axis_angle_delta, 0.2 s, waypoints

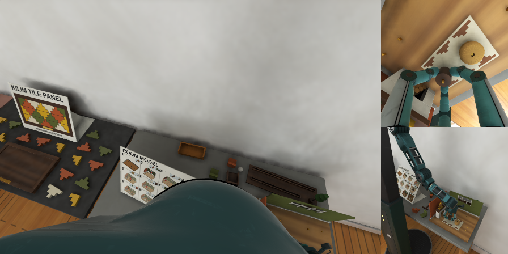R 135 -405 56, 8 7 -99, -97 -22 -10, 26, tips 0 -21 151, 18 10 152, -19 11 151. Base. Camera 98 16 922, 54 13 -83, 24 -97 0

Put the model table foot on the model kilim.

position: 0.0 0.0 -0.4; rotation: -0.99 0.09 0.07 0.1; gripper: 1.1; thumb: 0.0 1.2 -0.4; index: -1.5 -0.8 -0.8; middle: 1.5 -0.8 -0.7
base: 0.0 0.0 0.0
